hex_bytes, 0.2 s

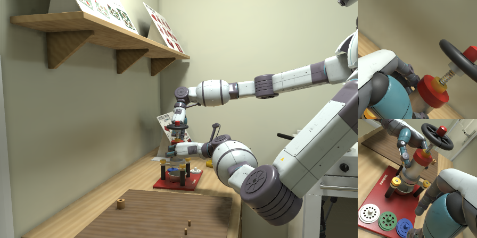R 3 289 1507, 0 100 0, -33 0 -95, 15, tips 22 33 153, 23 83 155, 9 54 93. L -5 308 1309, -32 34 88, 94 0 34, 42, tips 22 -26 153, 34 -88 155, 9 -89 154. Base. Camera 457, 0 12 99, 100 1 0

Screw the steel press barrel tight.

800800800800800800DFA8008008008008008008008008008087FF7F97017F786CC61800800800800800800800800800800800800
